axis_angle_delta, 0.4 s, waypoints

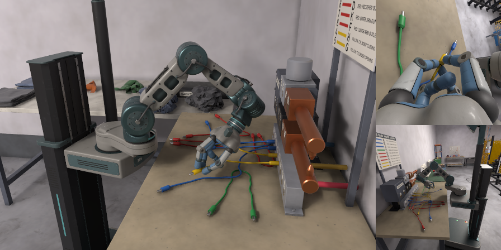R 458 -78 64, -46 -52 -72, -75 66 0, 1, tips 0 -11 159, 27 0 158, 0 9 156, 23 0 98. Base. Camera 758 -962 601, -35 86 -38, 93 36 -2

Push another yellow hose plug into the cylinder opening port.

position: -1.3 0.8 3.1; rotation: 0.20 -0.27 -0.94 25.0; gripper: 0.0; thumb: 0.0 1.0 -0.5; index: -0.3 0.0 0.0; middle: 0.0 -1.1 -0.6; ring: 0.0 0.0 0.1
base: 0.0 0.0 0.0
